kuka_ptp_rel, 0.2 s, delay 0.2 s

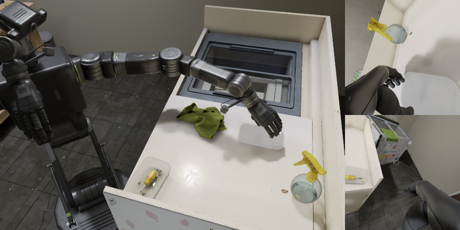R joints 138 19 -87 101 -80 94 -98, 369 2 323, 0 0 -100, 100 0 0, 96, tips 15 -12 123, 21 106 124, 4 106 125, -13 107 122, -28 104 102. L joints 92 68 -91 42 86 -45 -27, 532 744 47, 1 40 -91, -100 -7 -4, 60, tips 15 -10 124, 21 -84 125, 4 -84 125, -13 -85 122, -28 -87 109. Torso joints 319. Camera 1079 104 919, -65 28 -70, 45 89 -5

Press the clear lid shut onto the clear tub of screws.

L: PTP_REL {A1 -2.33, A2 -0.16, A3 0.26, A4 -0.07, A5 0.56, A6 1.92, A7 0.35}
L: GRIP(60.0)
